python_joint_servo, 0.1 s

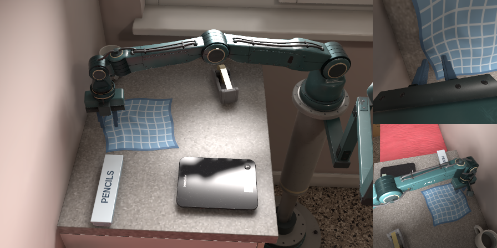R joints -11 71 30 -1 78 93, 657 134 901, 0 0 -100, -99 -15 0, 30. Camera 371 1035 1909, 4 -67 -74, -100 -5 0
arm.servo_j([-0.200, 1.239, 0.528, -0.013, 1.370, 1.629])
arm.gripper.move(0.030)

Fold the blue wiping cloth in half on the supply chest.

arm.servo_j([-0.200, 1.229, 0.530, -0.014, 1.379, 1.630])
